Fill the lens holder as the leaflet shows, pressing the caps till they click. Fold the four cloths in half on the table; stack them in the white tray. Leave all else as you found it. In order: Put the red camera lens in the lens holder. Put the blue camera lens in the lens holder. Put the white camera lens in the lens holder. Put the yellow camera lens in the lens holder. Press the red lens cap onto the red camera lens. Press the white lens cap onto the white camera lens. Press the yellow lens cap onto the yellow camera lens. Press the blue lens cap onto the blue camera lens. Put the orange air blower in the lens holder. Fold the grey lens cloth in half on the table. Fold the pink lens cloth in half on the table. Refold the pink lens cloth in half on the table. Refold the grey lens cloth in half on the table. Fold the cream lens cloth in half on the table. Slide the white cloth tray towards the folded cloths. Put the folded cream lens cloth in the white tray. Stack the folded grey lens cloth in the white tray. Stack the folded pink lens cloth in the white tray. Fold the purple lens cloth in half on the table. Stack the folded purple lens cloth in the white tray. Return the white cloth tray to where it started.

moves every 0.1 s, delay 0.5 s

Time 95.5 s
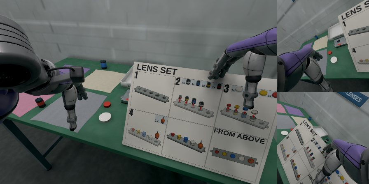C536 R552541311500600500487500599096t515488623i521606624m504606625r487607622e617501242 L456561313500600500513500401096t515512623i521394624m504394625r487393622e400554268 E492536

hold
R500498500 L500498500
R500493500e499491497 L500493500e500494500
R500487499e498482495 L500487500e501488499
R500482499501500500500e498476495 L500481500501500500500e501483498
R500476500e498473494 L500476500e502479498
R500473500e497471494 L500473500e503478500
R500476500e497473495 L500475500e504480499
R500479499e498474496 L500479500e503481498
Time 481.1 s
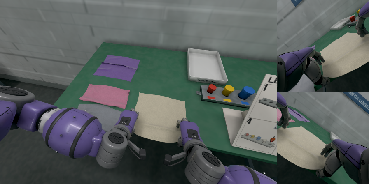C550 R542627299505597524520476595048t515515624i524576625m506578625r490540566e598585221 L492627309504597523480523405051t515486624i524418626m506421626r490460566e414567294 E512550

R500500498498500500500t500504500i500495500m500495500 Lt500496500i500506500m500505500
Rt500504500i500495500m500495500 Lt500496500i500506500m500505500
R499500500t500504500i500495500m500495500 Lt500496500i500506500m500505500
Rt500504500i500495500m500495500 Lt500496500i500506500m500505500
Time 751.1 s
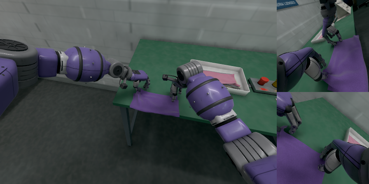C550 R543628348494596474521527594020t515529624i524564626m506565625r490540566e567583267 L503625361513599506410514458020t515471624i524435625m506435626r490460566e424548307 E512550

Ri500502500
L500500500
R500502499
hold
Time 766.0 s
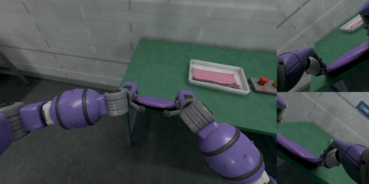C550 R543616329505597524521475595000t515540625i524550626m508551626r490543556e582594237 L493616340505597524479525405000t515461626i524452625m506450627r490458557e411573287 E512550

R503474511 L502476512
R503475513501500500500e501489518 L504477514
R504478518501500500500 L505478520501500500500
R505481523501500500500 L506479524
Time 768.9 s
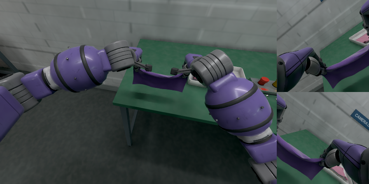C550 R547588348506596527521472594000t515540625i524550626m508551626r490543556e580584258 L497589359506596527479528406000t515461626i524452625m506450627r490457555e418562299 E512550

B533472488
B536469487
B540466486
B542464485
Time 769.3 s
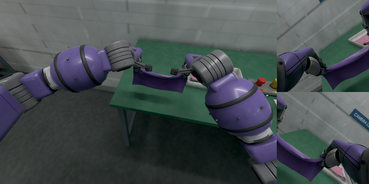C550 R547588348506596527521472594000t515540625i524550626m508551626r490543556e580584258 L497589359506596527479528406000t515461626i524452625m506450627r490457555e419562300 E512550

B544463485
B544463485
B542465485
R500500499 B539467486
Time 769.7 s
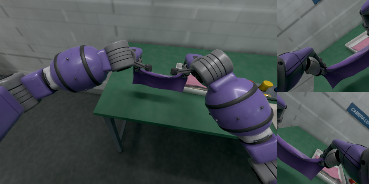C550 R547588348506596527521472594000t515540625i524550626m508551626r490543556e580584258 L497589359506596527479528406000t515461626i524452625m506450627r490457555e418562299 E512550

B535470487
B531474489
B526478491
L499500500500500499500 B520484493
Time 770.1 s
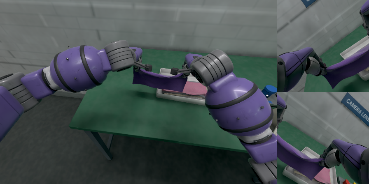C550 R547588348505596527521472594000t515540625i524550626m508551626r490543556e580584258 L497589359505596527479527406000t515461626i524452625m506450627r490457555e418561299 E512550

L499499499 B513490495
B505495498
L498499498
hold
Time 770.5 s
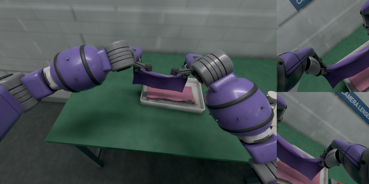C550 R547588348505596527521472594000t515540625i524550626m508551626r490543556e580584257 L497589359505596527479527406000t515461626i524452625m506450627r490457555e418561299 E512550

hold
hold
hold
hold
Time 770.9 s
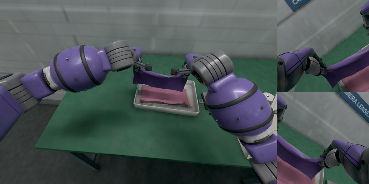C550 R547588348506596527521472594000t515540625i524550626m508551626r490543556e580584258 L497589359506596527479527406000t515461626i524452625m506450627r490457555e418562299 E512550

hold
hold
hold
hold
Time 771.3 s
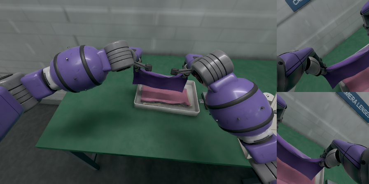C550 R547588348506596527521472594000t515540625i524550626m508551626r490543556e580584258 L497589359506596527479528406000t515461626i524452625m506450627r490457555e418562299 E512550

hold
hold
R508501513 L507500512
R515502527501499500500 L513500524501499500500
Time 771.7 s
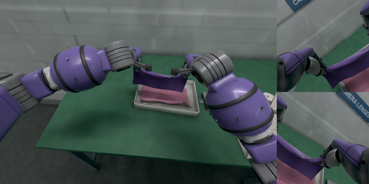C550 R547588348506596527521472594000t515540625i524550626m508551626r490543556e580584258 L497589359506596527479528406000t515461626i524452625m506450627r490457555e418562299 E512550

R518501533501498500500 L516501530501498500500
R517500533 L516501530501498500500
R516501532501499500500 L515501529
R517502532502498499500 L515501529502499500500
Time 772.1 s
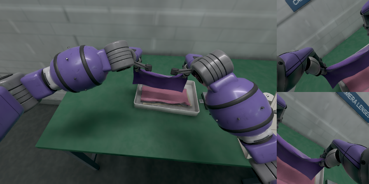C550 R550588352506596527520472594000t515540625i524550626m508551626r490543556e580583259 L499589363506596527480528406000t515461626i524452625m506450627r490457555e420562300 E512550

R518502533 L516501530502498500500e526494509
R518502533501499500500 L516501529e526492509
R517502533501498500500 L516501529501498499500e528492508
R515503530 L514502527502498499500
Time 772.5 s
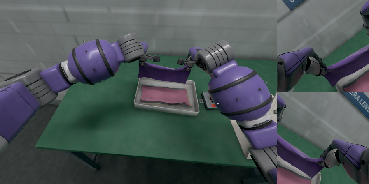C550 R556589364505596528519472594000t515540625i524550626m508551626r490543556e579579264 L505589374505596528482528406000t515461626i524452625m506450627r490457555e430561304 E512550

R510509518 L509508516502499500500
R504516506502500500500 L504517505
R501521500 L500521499
R500520499 L499520497
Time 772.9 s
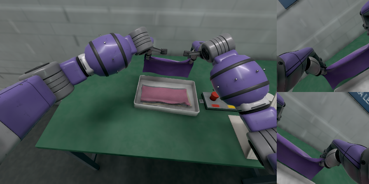C550 R563590378505596529516471594000t515540625i524550626m508551626r490543556e577572271 L512590386505596529484529406000t515461626i524452625m506450627r490457555e442558308 E512550

R499517494499500500500 L499517493499500500500
R498515487498500500500 L498514488498500500500
R498511484498500500500 L498511485498500500500
R497512483498500501500 L497512483498500501500
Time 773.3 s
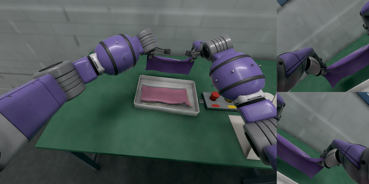C550 R566596382505595530516469594000t515540625i524550626m508551626r490543556e576572273 L515596390505595530485531406000t515461626i524452625m506450627r490457555e447560308 E512550

R497512484498500501500e507507488 L497512484498500501500
R498512484497500500500 L497513484497500500500
R498510484496500500500 L498509485497500500500
R497508484496500501500 L497508485496500501500
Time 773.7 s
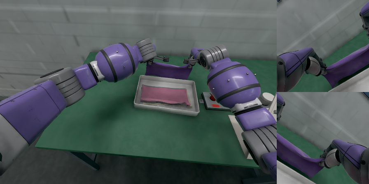C550 R566602378505596528516471594000t515540625i524550626m508551626r490543556e576576269 L514602386505596528485529405000t515461626i524452625m506450627r490457555e445564306 E512550

R497506484496500501500 L497506485496500501500e494500499
R497506484496500501500 L498506484495500501500e494500499
R498507484496500501500 L498506484495500501500e494502499
R498506484496500500500 L497506484496500501500e494503498
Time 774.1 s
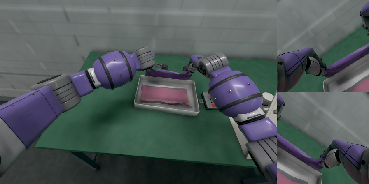C550 R564608370504597524516476596000t515540625i524550626m508551626r490543556e579579264 L513607378504597524485525404000t515461626i524452625m506450627r490457555e442567304 E512550

R498505484495500500500 L497505485496500501500
R497505484495500501500 L497505485496500500500
R498508485495500501500 L498507485495500500500i496509496
R498508487496500501500 L498507486495500501500
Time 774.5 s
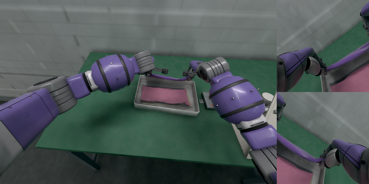C550 R563610364503598519516481597000t515540625i524550626m508551626r490543556e581581260 L512610372503598519484519403000t515461626i524452625m506450627r490457555e439568303 E512550

R498507487495500501500 L498508487495500501500
R498507487495500501500 L498508487495500501500
R497507486495499501500 L498507487495500501500
R497507486495499501500 L498507486495500501500
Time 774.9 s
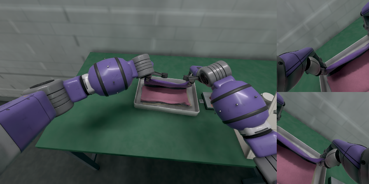C550 R562613356502599513516487598000t515540625i524550626m508551626r490543556e582583257 L510612365502599513484513402000t515461626i524452625m506450627r490457555e437569301 E512550

R498506489495500500500 L498507488496500501500
R499506491496500500500 L498507490496500501500
R499506492496500501500 L498507492496500501500
R499507492496500501500 L499507493496500501500
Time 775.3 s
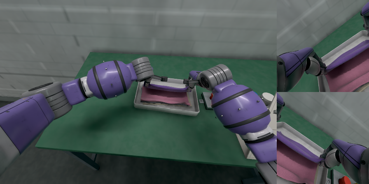C550 R561616350501600506516494599000t515540625i524550626m508551626r490543556e583584254 L510616359501600506484506401000t514461626i523452625m506450627r490457555e436571300 E512550

R499507492496500501500 L499507493496500501500
R499506493496500500500 L499506493496500500500
R499503496 L499504495
R499501499499500500500 L499502498499500500500
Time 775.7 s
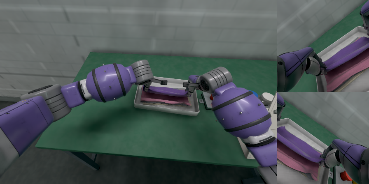C550 R560619346500600500516500599000t515540625i524550626m508551626r490543556e584585253 L509619354500600500484500401000t514461626i523452625m506450627r490457555e435572299 E512550

R500500500 L500500500
hold
hold
hold
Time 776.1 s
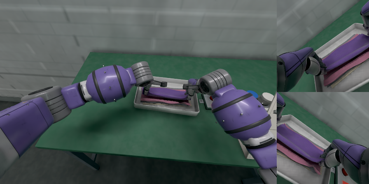C550 R560621343500600495516505599000t515540625i524550626m508551626r490543556e583585252 L508621351499600495484495401000t514461626i523452625m506450627r490457555e435573299 E512550

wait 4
R500502499499500500500 L500502500499500500500
R500504499497500501500 L500503499497500501500
R499505499496500501500 L500504499496500501500
R500504500497500500500 L500503499497500500500
R500503499498500500500
hold
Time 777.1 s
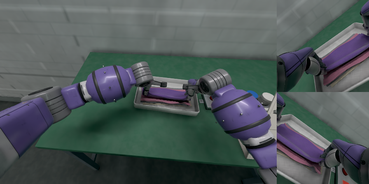C550 R560621343499600494516506599000t515540625i524550626m508551626r490543556e583585253 L508621351499600494484494401000t514461626i523452625m506450627r490457555e435573299 E512550

hold
hold
hold
hold
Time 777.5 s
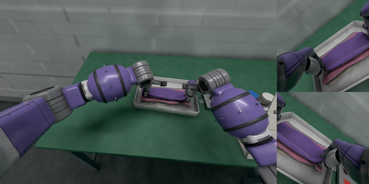C550 R560623342499599490516510598000t515540625i524550626m508551626r490543556e583585254 L508623350498599490484490402000t514461626i523452625m506450627r490457555e436573299 E512550

L499500500
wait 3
Rt502523490i496488495m497491494r500500501 L500500499499500500500t503474490i499505498m499512493r500500501
Rt501508496i499499499m498501497r500498504 Lt502489495i500497499m500500496r500501505
R500500500499500500500t500491499i500513501m499512499r500500506 L500500499t501507498i501486501m500486499r500503507
Rt500485500i500516501m499516500r500498508 L500500499499500501500t501514499i501483500m500483499r500501506
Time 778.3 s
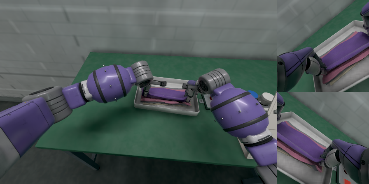C550 R560623342499599489516511598000t515540625i524550626m508551626r490543556e583585254 L508623350499599490484490402000t514461626i523452625m506450627r490457555e436573299 E512550

R500500499499500500500t500482500i500520500m499516500r500498507 Lt500518500i500483499m500484499r500501506
Rt500490500i500509498m500508500r500498504 Lt500511500i500491499m500492499
R500499497499500501500t500497500i500502499m500502500r500499502 L499500497499500500500t500503500i500497500m500498500e497497502
R499499496 L499500495
R499500495499500500500 L499499495499500500500m500501500
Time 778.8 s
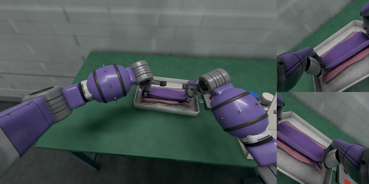C550 R560623342499599489516511598003t515539624i524556626m507557624r490542560e583585254 L508623350498599489484489402003t515461624i523444625m506443625r490459561e436573299 E512550

R498500494 L499499495499500500500i500501500m500501500
R499500494498500500500 L499500495498500500500
R499500494 L499500495
R499499495499500500500 L499500495
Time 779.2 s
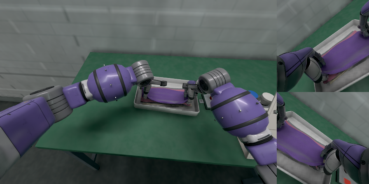C550 R560623341498599487516513598028t515525624i524569625m506569625r490540566e583585254 L508623349498599487484487402029t515475624i524431625m506431625r490460566e435572299 E512550

R499499495499500500500 L499499495499500500500
R500496496 L500497496
R500494498 L500494497
R499492499 L500493498501500500500
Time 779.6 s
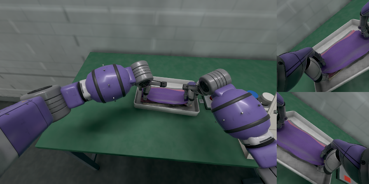C550 R559623338498599486516515598028t515525624i524568626m506568625r490540566e583585253 L507622346498599485484485402027t515475624i524432625m506432625r490460566e435572299 E512550

R499492499501500500500 L500492498
R500492498 L500492498
R500493498 L500493498
L500495499
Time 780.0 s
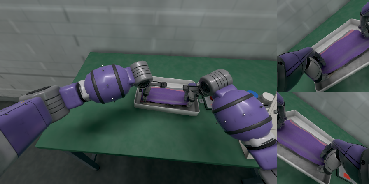C550 R559621337498599485516515597027t515525624i524568626m506568625r490540566e584585252 L507621345498599485484484402027t515474624i524432625m506432625r490460566e434572299 E512550

L500498500501500500500
hold
hold
R500496486504501499500t500498500i500502500m500502500e510501485 L502498496501500501500t500497500i500503500m500503500
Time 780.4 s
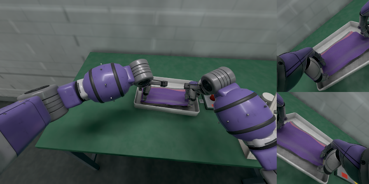C550 R558618336498599486516514598027t515525624i524568626m506568625r490540566e585585252 L507618344498599486484485402027t515474624i524432625m506432625r490460566e433571299 E512550

R500493472508501499500t500492500i500508500m500508500 L505497492502500501500t500495500i500505500m500505500
R501493465508501499500t500488500i500512500m500512500 L506496490502500501500
R501493465508501499500 L506496489502500501500t500495499m500503499
R502492468508501499500 L505496490503500501500t501484495i499508498m500508497r500500498
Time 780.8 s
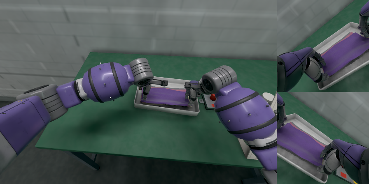C550 R558618336498599486516515598027t515525624i524568626m506568625r490540566e585585252 L507617344498599486484486402027t515474624i524432625m506432625r490460566e433571299 E512550

R502492467508501498500 L507497491503501502500t500497499i500502499m500502499r500501500
R505497466509501498500 L511498491502501503500t501491497i499505498m500505498r500500498
R507502464510501498500 L515499491502500503500t499508503i501496501m500496502r500500501
R509504463510501498500 L517501491503500503500r500500501
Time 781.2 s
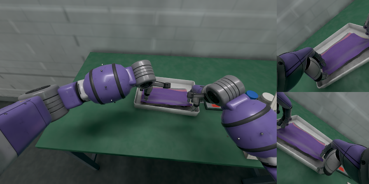C550 R559615325500600496518504598045t515517625i524577626m506577625r490540566e592587238 L509616341497599489484489402018t515470624i524437625m506437625r490460566e434572299 E512550

R508504462510501498500 L518501491503500503500
R509505463510501498500 L517500492503500504500
R509505465510501498500e510475452 L516500492503500504500e519498503
R510507467510501498500e508472455 L517502493503500503500t500501500
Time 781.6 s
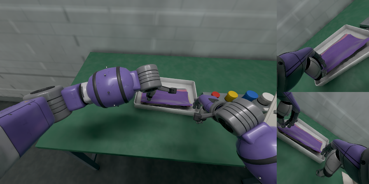C550 R560613311502599510519490598052t515514624i524580626m506581625r490540566e598585219 L513615337493600493484492402005t516461622i523442624m506442623r490460564e439573299 E512550

R511508469510500498500e503473457 L517504494502501504500
R511508470510500498500 L518505494502501504500
R511508471510500498500 L518505494502500503500
R512508470510500497500 L518504494502500503500
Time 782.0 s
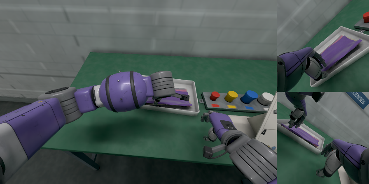C550 R564614295505597525520474594052t515514624i524580626m506581625r490540566e603577197 L520615333488599497484496401016t515468625i524438625m506438625r490460566e447573300 E512550

R512509471509500497500 L516504494502500503500
R507506482e484492475 L510502496502500502500
R503503493
hold
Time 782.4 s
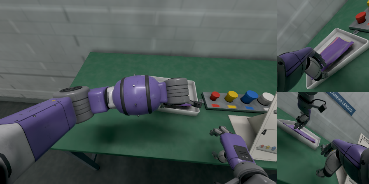C550 R568616283508591540519460589052t515514624i524580626m506581625r490540566e601566178 L527617330483599501484498401016t515469624i524438625m506438625r490460566e457574300 E512550

hold
L500505500
L500511500
L500514501
